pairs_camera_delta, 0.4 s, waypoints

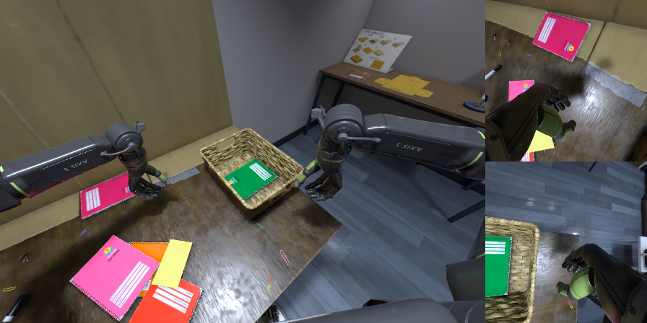R 180 73 506, -53 63 58, 85 31 44, 30, tips 14 24 124, 21 70 125, 4 69 125, -12 70 122, -28 72 109. L -283 85 602, 53 53 66, 83 -47 -29, 30, tips 15 -24 124, 21 -69 125, 4 -69 125, -12 -70 122, -27 -72 109. Base. Head -8 46. Camera 1355, 0 -69 -72

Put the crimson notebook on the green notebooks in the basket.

R: position x=+0 y=+0 z=+0 rotation rx=+0.0 ry=+0.0 rz=+0.1 thumb thumb_x=+0 thumb_y=+0 thumb_z=+0 index index_x=+0 index_y=+0 index_z=+0 middle middle_x=+0 middle_y=+0 middle_z=+0 ring ring_x=+0 ring_y=+0 ring_z=+0 little little_x=+0 little_y=+0 little_z=+0 | L: position x=+3 y=+0 z=+5 rotation rx=+0.4 ry=+2.1 rz=+2.9 grip=-1 thumb thumb_x=+0 thumb_y=+0 thumb_z=+0 index index_x=+0 index_y=-1 index_z=+0 middle middle_x=+0 middle_y=+0 middle_z=+0 ring ring_x=+0 ring_y=+0 ring_z=+0 little little_x=+0 little_y=+0 little_z=+0 | base forward=+0 left=+0 turn_left=+0.0 | head pan=+0.1 tilt=+0.0
